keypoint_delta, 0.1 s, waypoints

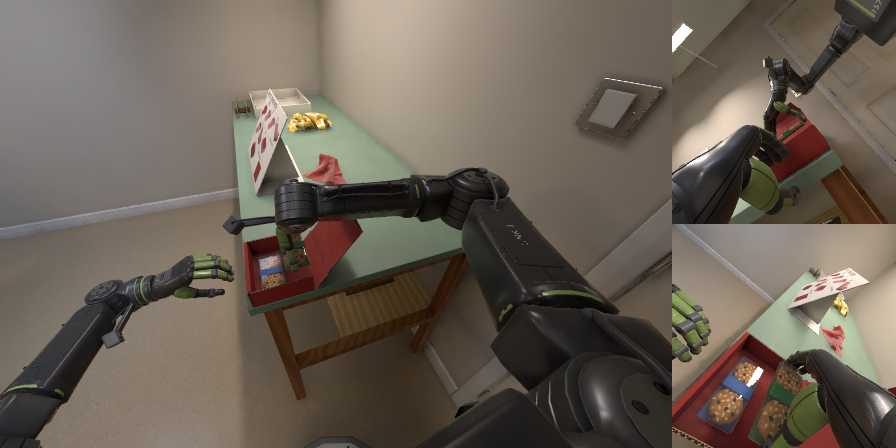R -113 427 402, -1 100 0, -33 0 95, 96, tips 15 -19 120, 21 111 121, 5 111 122, -12 110 121, -28 104 102. L -270 490 341, 77 57 27, -55 82 -18, 41, tips 15 -19 125, 21 -75 125, 4 -75 125, -12 -75 122, -28 -77 109. Base. Camera 1372, 0 66 75, 100 0 0

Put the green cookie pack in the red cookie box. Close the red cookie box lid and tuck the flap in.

R500520500t496510502i500483505m500498500r501491502 L501499501502497500496504500t500500500i500500499m500499500r500500500l500500500 B500500500
